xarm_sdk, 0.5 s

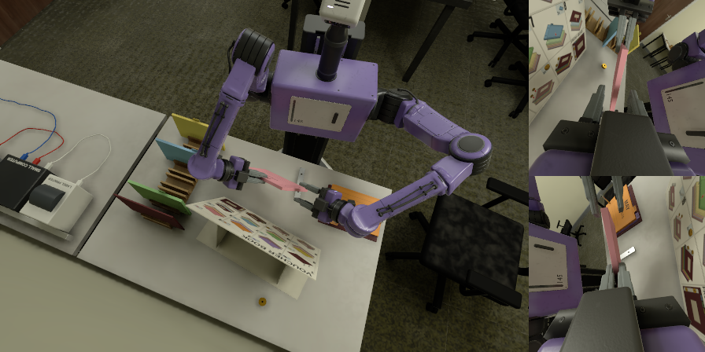R 379 -147 206, -26 78 -57, 81 -15 -57, 9. L 407 -10 210, -44 -79 -42, -81 15 56, 42. Base. Camera 775 -68 1048, -43 -8 -90, -19 98 1
right.set_servo_cartesian([378.7, -147.4, 205.9, -135.2, -36.1, 49.1])
right.set_gripper_position(86)
left.set_servo_cartesian([407.3, -10.0, 210.3, 126.9, -45.1, -57.0])
left.set_gripper_position(382)
base.move(0.0, 0.0, 0.0)

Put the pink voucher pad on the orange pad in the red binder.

right.set_servo_cartesian([378.6, -147.8, 206.3, -134.9, -36.1, 48.9])
right.set_gripper_position(7)
left.set_servo_cartesian([391.9, -37.9, 192.4, 126.3, -45.0, -56.6])
